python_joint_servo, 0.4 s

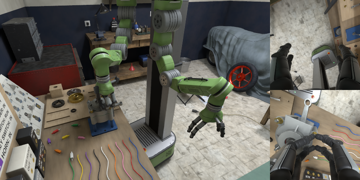R joints -47 43 16 50 127 140 70, 470 229 165, -1 0 -100, -24 97 0, 0, tips 19 -7 145, 18 8 145, -18 6 144, -18 -6 144. L joints 85 -10 38 86 61 -149 124, 114 573 70, 0 0 -100, 85 -53 0, 126, tips 18 74 147, 18 -74 147, -18 -74 147, -18 74 147. Torso joints 727. Base. Camera 693 832 645, -47 -71 -52, -83 55 -1
right.servo_j([-0.826, 0.748, 0.274, 0.876, 2.209, 2.441, 1.214])
right.gripper.move(0.000)
right.move_thumb(0.019, -0.007, 0.145)
right.move_index(0.018, 0.008, 0.145)
right.move_middle(-0.018, 0.006, 0.144)
right.move_ring(-0.018, -0.006, 0.144)
left.servo_j([1.484, -0.177, 0.656, 1.500, 1.065, -2.597, 2.168])
left.gripper.move(0.126)
left.move_thumb(0.018, 0.074, 0.147)
left.move_index(0.018, -0.074, 0.147)
left.move_middle(-0.018, -0.074, 0.147)
left.move_ring(-0.018, 0.074, 0.147)
torso.move(0.727)
base.move(0.000, 0.000, 0.000)

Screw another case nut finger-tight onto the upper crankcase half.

right.servo_j([-0.826, 0.741, 0.272, 0.883, 2.213, 2.434, 1.220])
right.gripper.move(0.016)
right.move_thumb(0.018, -0.016, 0.147)
right.move_index(0.018, 0.016, 0.147)
right.move_middle(-0.018, 0.016, 0.147)
right.move_ring(-0.018, -0.015, 0.146)
left.servo_j([1.483, -0.179, 0.657, 1.501, 1.066, -2.599, 2.169])
